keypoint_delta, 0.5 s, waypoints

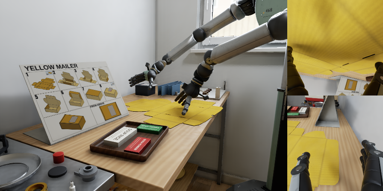R -22 193 1289, -55 46 -69, -82 -15 55, 126, tips 0 -75 145, 23 74 147, 0 74 147, -23 74 147. L 188 278 1009, -48 87 8, -8 4 -100, 126, tips 0 102 125, 23 -100 131, 0 -102 129, -23 -102 129. Base. Camera 1138, 0 20 98, 100 1 0

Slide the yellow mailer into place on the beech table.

R500500500t500500500i500500500m500500500r500500500 L447512507500493490473491491t500500500i500498498m500500500r500500500 B500500500
